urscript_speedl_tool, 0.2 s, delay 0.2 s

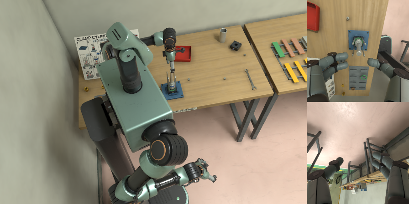R 159 1371 461, 42 85 32, -60 0 80, 70, tips 0 -44 145, 12 43 147, -12 43 147. L -6 1221 1035, 0 100 0, 15 0 -99, 40, tips 0 29 130, 12 -28 131, -12 -28 131. Base. Camera 2317, -7 84 54, 100 9 0

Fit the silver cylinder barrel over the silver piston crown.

speedl(in_tool([0.000, 0.000, 0.000, 0.00, 0.00, 0.00]), a=5) # right
rq_move(114) # right
set_thumb([0.000, 0.000, 0.000]) # right
set_index([0.000, 0.000, 0.000]) # right
set_middle([0.000, 0.000, 0.000]) # right
speedl(in_tool([0.002, 0.001, 0.002, 0.00, 0.00, 0.00]), a=5) # left
rq_move(173) # left
set_thumb([0.000, 0.000, 0.000]) # left
set_index([0.000, 0.000, 0.000]) # left
set_middle([0.000, 0.000, 0.000]) # left
set_base([0.000, 0.000, 0.00])
